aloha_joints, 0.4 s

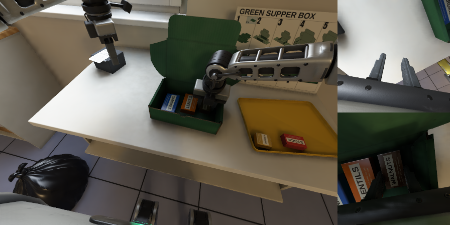R joints 94 20 -112 89 -98 66 -100, 502 -70 20, 21 -3 -98, -13 -99 0, 40. L joints 97 44 -87 78 94 -99 -19, 519 273 181, 0 0 -100, -80 -60 0, 34. Torso joints 359. Base. Camera 115 13 427, 63 11 -77, 17 -99 0
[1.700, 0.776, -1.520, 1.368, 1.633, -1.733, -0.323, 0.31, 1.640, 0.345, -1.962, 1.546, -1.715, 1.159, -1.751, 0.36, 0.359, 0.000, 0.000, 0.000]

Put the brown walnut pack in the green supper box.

[1.701, 0.776, -1.520, 1.368, 1.633, -1.733, -0.323, 0.31, 1.644, 0.346, -1.960, 1.549, -1.713, 1.162, -1.750, 0.50, 0.359, 0.000, 0.000, 0.000]
